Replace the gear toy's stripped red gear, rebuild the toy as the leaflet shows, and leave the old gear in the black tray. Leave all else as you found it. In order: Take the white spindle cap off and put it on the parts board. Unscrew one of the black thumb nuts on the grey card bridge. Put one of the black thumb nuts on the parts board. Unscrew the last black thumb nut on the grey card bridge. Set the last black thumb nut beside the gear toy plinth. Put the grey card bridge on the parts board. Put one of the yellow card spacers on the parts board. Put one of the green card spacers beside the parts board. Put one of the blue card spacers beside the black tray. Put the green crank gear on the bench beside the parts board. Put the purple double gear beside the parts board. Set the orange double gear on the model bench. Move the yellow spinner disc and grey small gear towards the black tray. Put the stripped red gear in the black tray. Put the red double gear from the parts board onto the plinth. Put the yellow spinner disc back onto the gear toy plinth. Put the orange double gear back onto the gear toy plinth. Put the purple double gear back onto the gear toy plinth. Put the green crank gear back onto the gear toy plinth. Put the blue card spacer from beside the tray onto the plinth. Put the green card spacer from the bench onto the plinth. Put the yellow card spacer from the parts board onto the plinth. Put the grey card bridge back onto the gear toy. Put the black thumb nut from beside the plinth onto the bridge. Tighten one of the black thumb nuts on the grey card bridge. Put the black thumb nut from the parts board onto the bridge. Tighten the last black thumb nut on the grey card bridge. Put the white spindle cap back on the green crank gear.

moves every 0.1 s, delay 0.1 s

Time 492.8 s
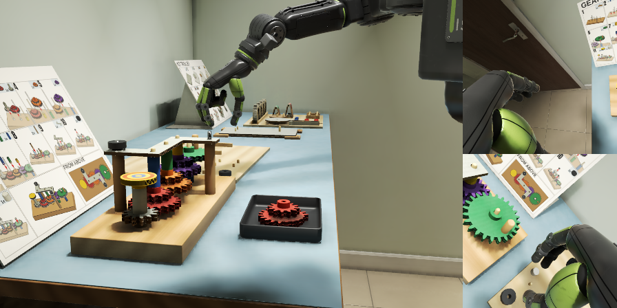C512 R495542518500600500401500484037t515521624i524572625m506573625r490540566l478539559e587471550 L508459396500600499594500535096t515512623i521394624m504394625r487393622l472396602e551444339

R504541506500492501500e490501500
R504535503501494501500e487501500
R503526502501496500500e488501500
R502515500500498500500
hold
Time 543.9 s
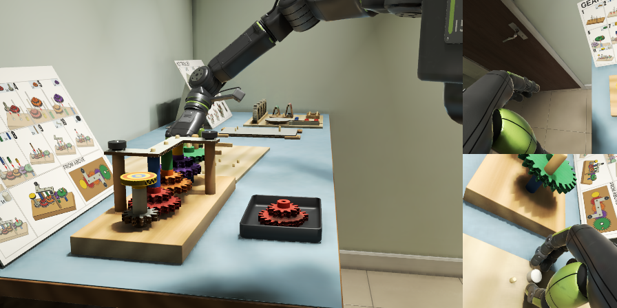C512 R476566527500600500455500411025t515528624i523568625m506568625r490540565l478539559e543473540 L508459396500600499594500535096t515512623i521394624m504394625r487393622l472396602e552443339

R501497498
hold
hold
hold
R503498500t500510500i500489500m500489500
R503498501t500503499i500498499m500498499e502503500
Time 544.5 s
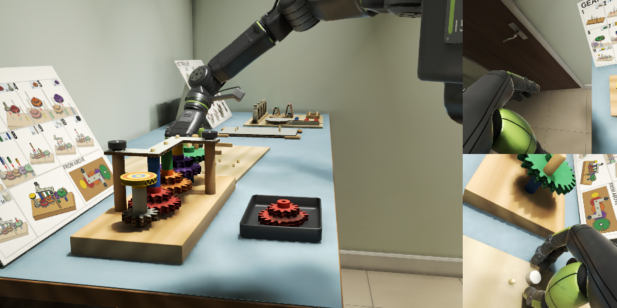C512 R476566527500600500455500411025t515527624i524567626m506566626r490540566l478539560e543472540 L508459396500600499594500535096t515512623i521394624m504394625r487393622l472396602e552443339

R503498501t501511498i499495499m500495498r500500498l501500498e501503500
Rt500503500i500495500m500495500r501500500l501500500e500503499
Rt499501501i500497501m500497501r500500501
Rt499495501m500502500r500500501
R501491499t500506498i500499499m500498498r500500499l500500499
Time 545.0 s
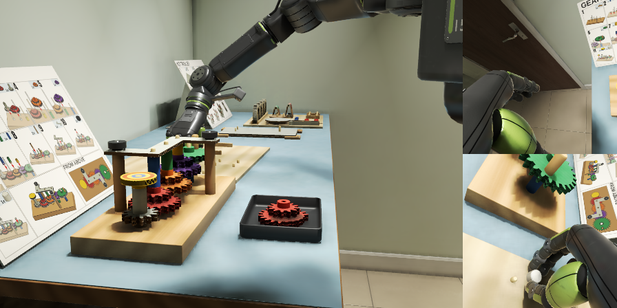C512 R476566527500600500455500411014t515532624i523561626m506561626r490540566l479539560e544473541 L508459396500600499594500535096t515512623i521394624m504394625r487393622l472396602e552443339

R501482499500501500500t501516495i499492497m500492497r500500497l500500497
R502470498499505500500t502521493i499490496m500489496l501500497
R502459495500509500500t500497502i501500501m500499502r500500501l500500501
R502500499500500500500t500494502i500502501m500503501r500500501
R501519502500495500500t500503499i499497499m500498499r500501499l500501499
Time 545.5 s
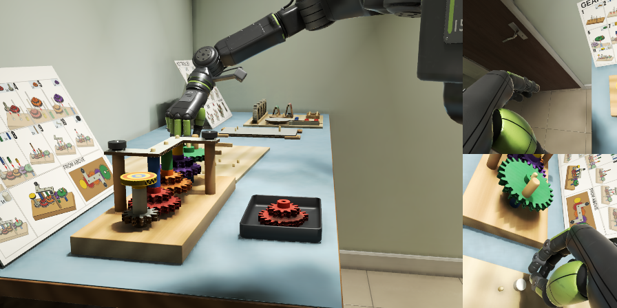C512 R477557527500600500450500413002t516540623i523557625m506556624r490540565l479539559e551472544 L508458396500600499594500535096t515512623i521394624m504394625r487393622l472396602e552443339

R499509501t502516494i498491497m499492496r500500497
Rr500500497l501501497
Rt501510496r500500497l501501498
Rt499487503i501506501m501509503r500500502l500499502
R502499500t499478503i501515501m501517503r500499503l500499504
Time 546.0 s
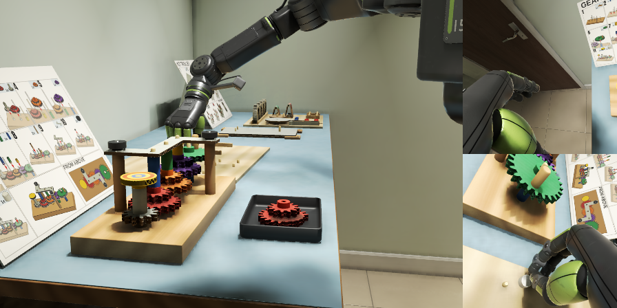C512 R476559527500600500452500412000t516544621i523555624m506554623r490540562l479540556e549472543 L508459396500600499594500535096t515512623i521394624m504394625r487393622l472396602e552443339

R501500502500500501500
R501505502t500489501r500500502
R501511501
R501513500
R501512499
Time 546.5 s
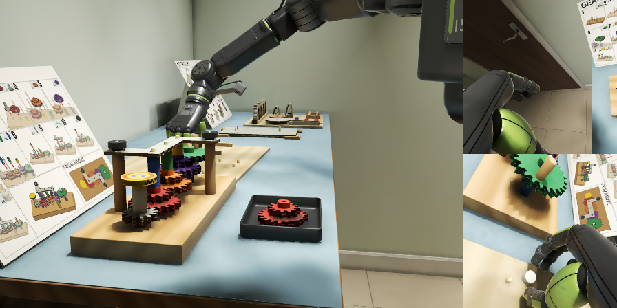C512 R476563528499600500452500412029t515525624i524569625m506569625r491540566l479539559e547473542 L507459396500600499594500535096t515512623i521394624m504394625r487393622l472396602e552443339

R501508499
hold
hold
R502498497t500502500i500499500m500498500
R502498496t500511500i500489500m500489500
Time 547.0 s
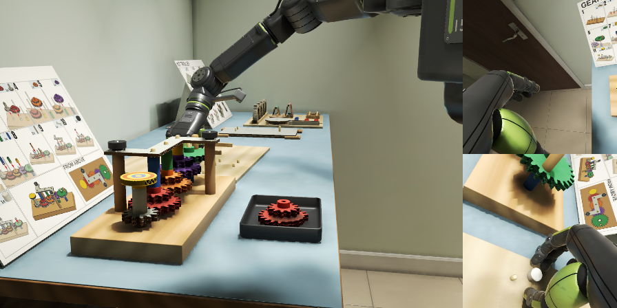C512 R476567528499600500452500412029t515524624i524569625m506569625r491540566l479539559e544474541 L508459396500600499594500535096t515512623i521394624m504394625r487393622l472396602e552443339

R501497497
Rt500502500i499500500m500499500
Rt501509498i499498499m500497498r499501499l500500499
Rt501516494i499494497m499493496r500500497l500500497
Rt502520493i499490497m499490496r500500497
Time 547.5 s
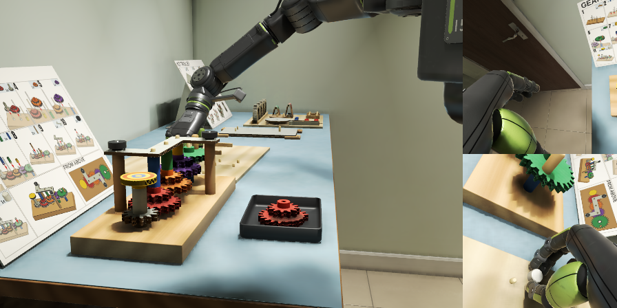C512 R476566527499600500452500412012t516534624i523562625m506561625r490540565l479539559e544473541 L507459396500600499594500535096t515512623i521394624m504394625r487393622l472396602e552443339

Rm499490496r500500497l501500497
Rt501516494r500500497
Rr500500497l501501498
R502497499r500500497l500500498
R502491499l500500498
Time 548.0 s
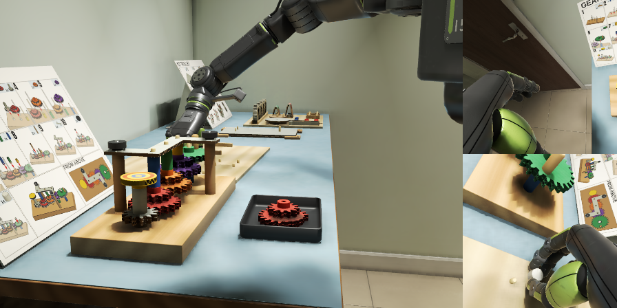C512 R476566527499600500452500412009t516536623i523560625m505560624r490540560l479540555e544473541 L508459396500600499594500535096t515512623i521394624m504394625r487393622l472396602e552443339

R501482498500501500500r500501498l500500498
R502471498500505500500
R504461496500509500500
R505455488500512499500r499501499l500501499e531497513
R504454479500514499500e527496510
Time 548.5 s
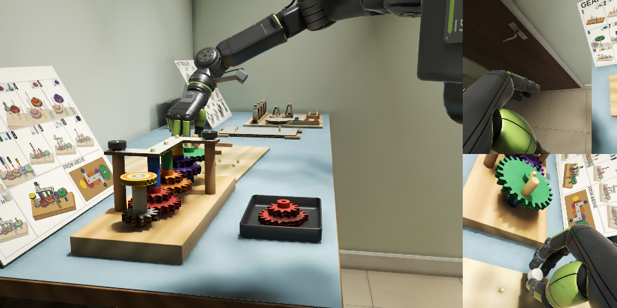C512 R477552526499600500444500417009t516536623i523561625m505560624r491541558l479540552e554472545 L508459396500600499594500535096t515512623i521394624m504394625r487393622l472396602e552443339

R503458469500516500500e522495507 Le500499502
R504464461500518500500t500516494i498491497r500501499l500501499
R504473456500519500500
R503481453499520500500
R503493454499521499500
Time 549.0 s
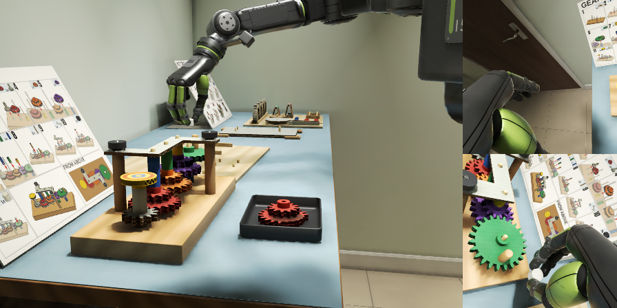C512 R478534506499600501421500439009t515536623i523560625m505560624r490542556l478542551e565470549 L508459396500600499594500535096t515512623i521394624m504394625r487393622l472396602e552443339

R502501458500522499500
R502509470500519500500
R502514485499514501500
R503512495499508501500
hold
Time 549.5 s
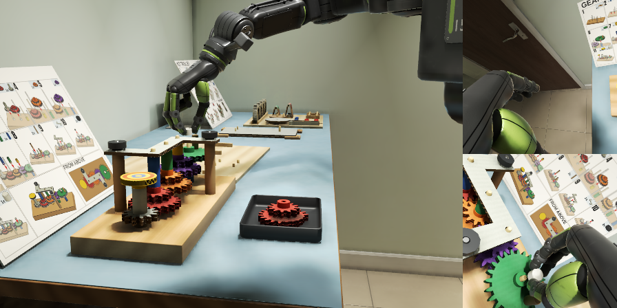C512 R478538490500600500405500468009t515536623i523560625m505560624r490542556l478542551e558470547 L507459396500600499594500535096t515512623i521394624m504394625r487393622l472396602e552443339

hold
hold
hold
hold
R501499500
R501500500
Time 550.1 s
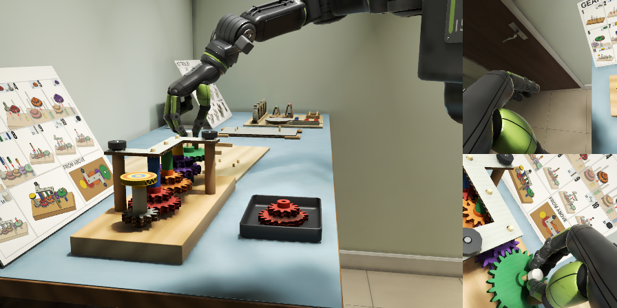C512 R478538491500600500405499469009t515536623i523560625m505560624r490542556l478542551e558470547 L507459396500600499594500535096t515512623i521394624m504394625r487393622l472396602e552443339

R501500500
hold
hold
R502500497
R503501495
hold
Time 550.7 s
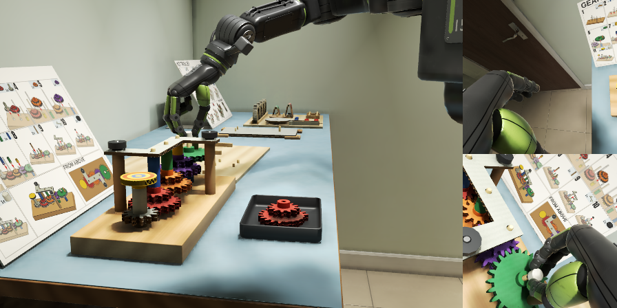C512 R478539490500600500405499469009t515536623i523560625m505560624r490542556l478542551e558470547 L508459396500600499594500535096t515512623i521394624m504394625r487393622l472396602e552443339

hold
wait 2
R501499500
R501501500
R502502500
R502502499
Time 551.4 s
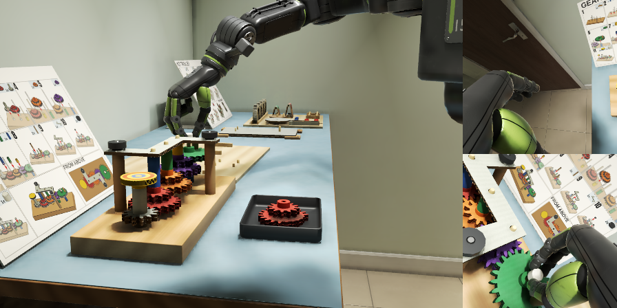C512 R478540490500600500405500469009t515536623i523560625m505560624r490542556l478542551e558470547 L508459396500600499594500535096t515512623i521394624m504394625r487393622l472396602e552443339

R502503499
R502503498t499516494i499490496m501491496r500501499
R502503498
R502503499
hold
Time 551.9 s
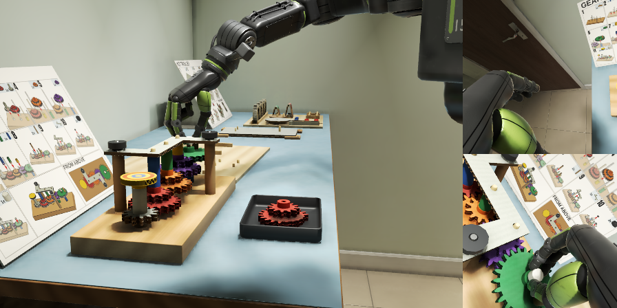C512 R479541490499600500405499469009t513536623i524559624m506561625r490543556l478542551e557470547 L508459396500600499594500535096t515512623i521394624m504394625r487393622l472396602e552443339

Rt504515495i498492498
hold
hold
R502501499
R502504499
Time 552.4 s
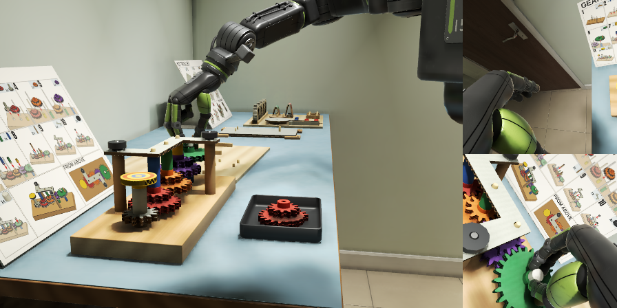C512 R479542490499600500405499469009t513536623i523559625m507561625r490543556l478542551e557470547 L507459396500600499594500535096t515512623i521394624m504394625r487393622l472396602e552443339

R502505499t504516494
R502506499
R502507499501500499500
R503507499
R503507499
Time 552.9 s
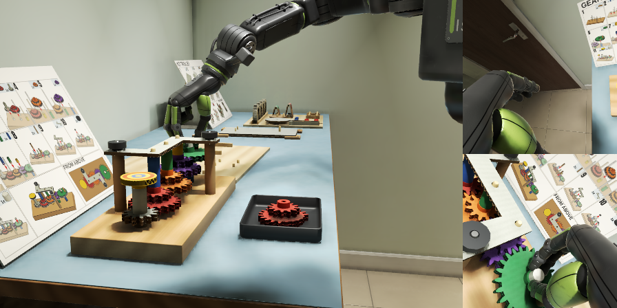C512 R478543490499600500405499469009t513535623i523559625m507560624r490543556l478542551e556470546 L508459396500600499594500535096t515512623i521394624m504394625r487393622l472396602e552443339

Rt505518494
hold
Rm499492498
R504505499
R503502499
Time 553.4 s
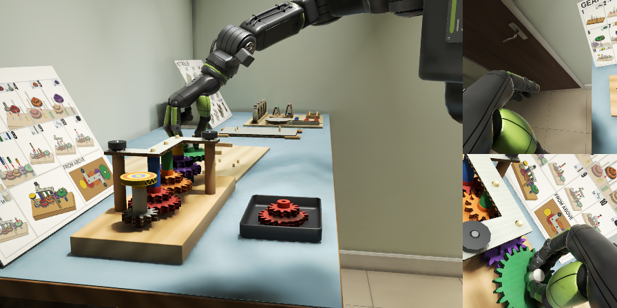C512 R478544489499600500405499469009t514535624i523558624m506560623r490543556l478542551e556470546 L508459396500600499594500535096t515512623i521394624m504394625r487393622l472396602e552443339

R503498500
R503496500
R503496499
R503496499t505517493i498491496m500491496
hold
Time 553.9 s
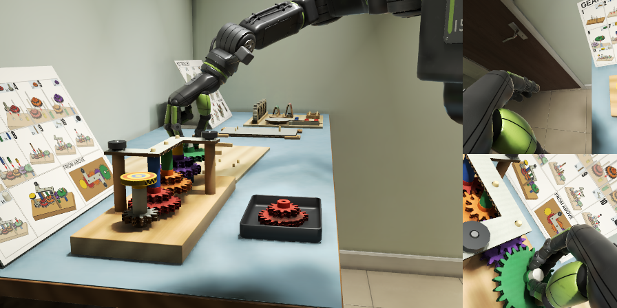C512 R478543490500600501405500469009t515536623i523560625m506561625r490543556l478542551e556470546 L507459396500600499594500535096t515512623i521394624m504394625r487393622l472396602e552443339

hold
hold
Rt503516494
hold
R502498499
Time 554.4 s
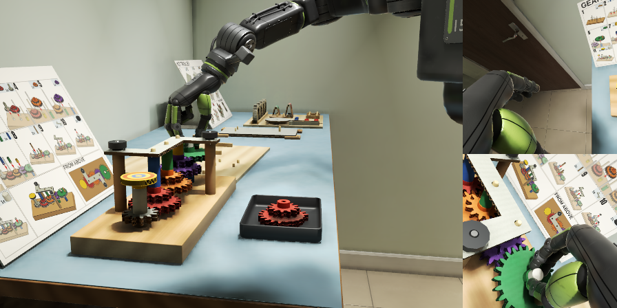C512 R479543490500600501405500469009t516536623i523560625m506560625r490543556l478542551e557470546 L507459396500600499594500535096t515512623i521394624m504394625r487393622l472396602e552443339

hold
R502498499
hold
Rt501512496i499492497m500493497
R502497499t500504499i500497499m500498499
R502497498t500499500i500501500m500501500
Rt500497500i500503500m500503500
R501497498t500495500i499505500m500505500
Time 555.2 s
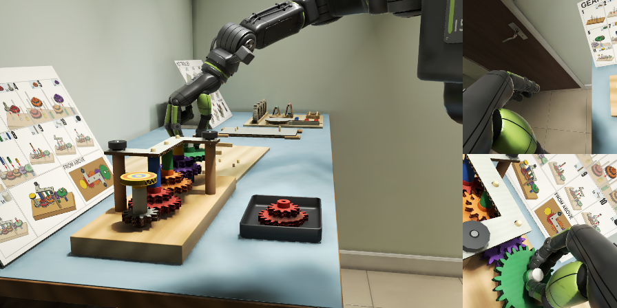C512 R479543490500600500405500469014t516534624i524562625m506563625r490543556l478542551e557470546 L508459396500600499594500535096t515512623i521394624m504394625r487393622l472396602e552443339

Rt500491500i500509500m500507500r500498504l500499504
Ri500505500m500506500r500499503l500499503
Rt499495501i500502501m500503501r500498506l501498506
Rl500499503
Rl500500503
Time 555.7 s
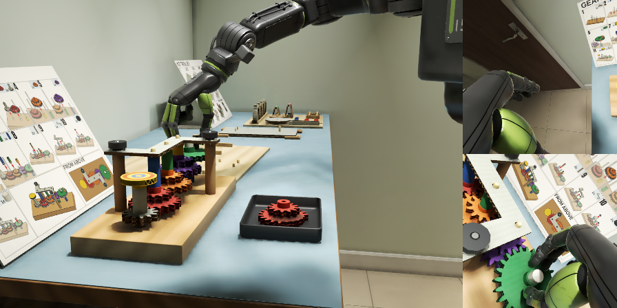C512 R479542489500600500405500469030t515525624i523569626m506570626r490540562l478539556e556470546 L507459396500600499594500535096t515512623i521394624m504394625r487393622l472396602e552443339

R502497499r500500502l500500502
R502490499r500500502
R502482500i501501500r500500502
R506473499r500500502l501500501
R511465498r500500502
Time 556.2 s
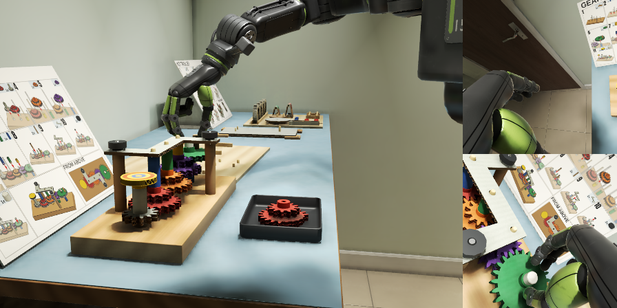C512 R479537489500600500405500469030t515525625i524569626m506570626r490540564l478539558e558470547 L507459396500600499594500535096t515512623i521394624m504394625r487393622l472396602e552443339

R516459498
R520457498
R522459497
R522463497
R520469497e510503502
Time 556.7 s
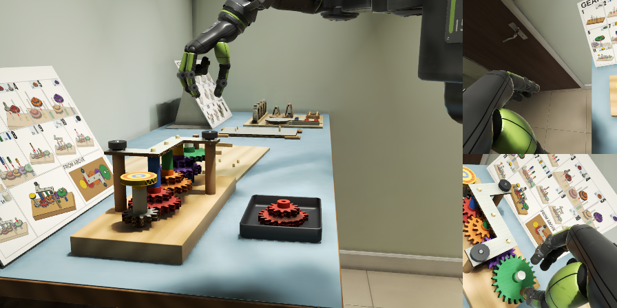C512 R488516488499600500405499469030t515525625i524570626m506570626r490540566l479539559e567468549 L508459396500600499594500535096t515512623i521394624m504394625r487393622l472396602e552443339

R516477497
R509487498
hold
hold
hold
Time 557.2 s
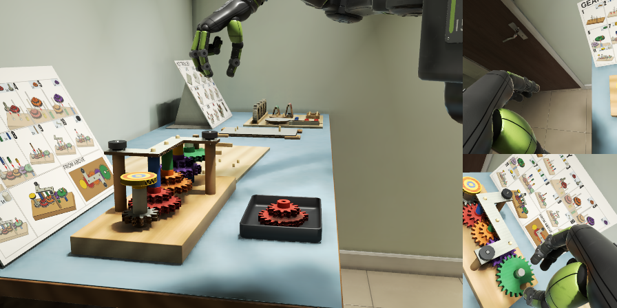C512 R493508488500600500405500469030t515525625i524570626m506570626r490540566l479539559e570469550 L507459396500600499594500535096t515512623i521394624m504394625r487393622l472396602e552443339

hold
hold
hold
hold
hold
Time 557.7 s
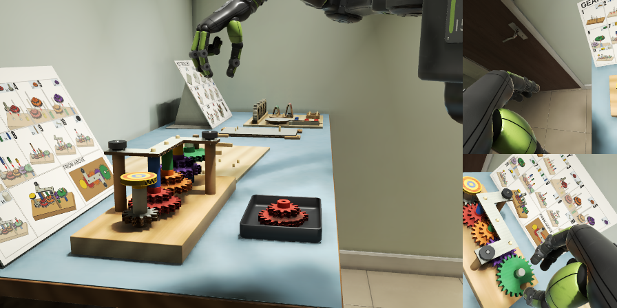C512 R494508488500600500405500469030t515525625i524570626m506570626r490540566l479539559e570469550 L508459396500600499594500535096t515512623i521394624m504394625r487393622l472396602e552443339

hold
hold
hold
hold
hold
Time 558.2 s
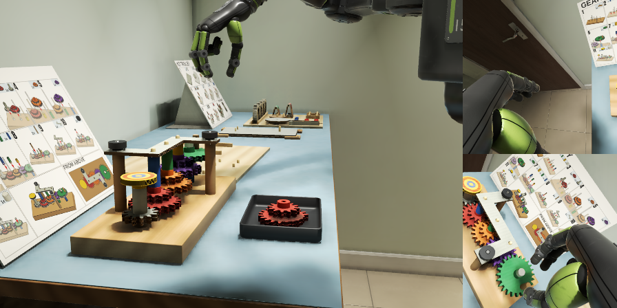C512 R493508488500600500405500469030t515525625i524570626m506570626r490540566l479539559e570469550 L508459396500600499594500535096t515512623i521394624m504394625r487393622l472396602e552443339

done
